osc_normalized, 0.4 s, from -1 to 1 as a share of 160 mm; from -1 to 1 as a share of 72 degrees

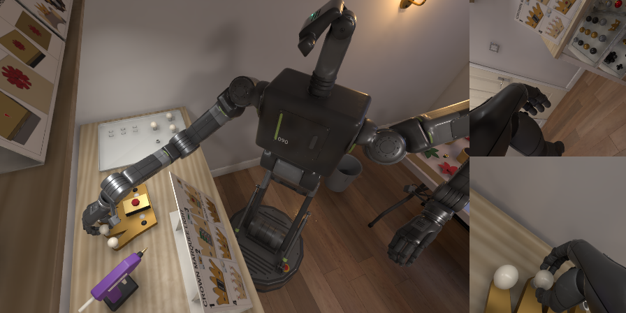R 551 -467 59, 0 0 -100, 79 -61 0, 27, tips 15 25 124, 25 67 126, 6 67 125, -10 40 59, -21 40 54. L 113 435 162, 35 27 -89, -77 63 -11, 60, tips 15 -9 124, 21 -84 125, 4 -84 125, -12 -85 122, -27 -84 111. Base. Camera 632 90 896, -58 -31 -75, -53 85 5

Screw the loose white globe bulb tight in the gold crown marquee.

[0.002, 0.007, -0.001, -0.001, 0.000, -0.446, 0.74, 0.000, 0.000, 0.000, 0.000, 0.000, 0.000, 0.000, 0.000, 0.000, 0.000, 0.000, 0.000, -0.002, 0.005, -0.007, 0.003, 0.002, -0.001, 0.000, 0.000, 0.000, -0.25, 0.000, 0.000, 0.000, 0.000, 0.000, 0.000, 0.000, 0.000, 0.000, 0.000, 0.000, 0.000, 0.000, 0.000, 0.000, 0.000, 0.000, 0.000]
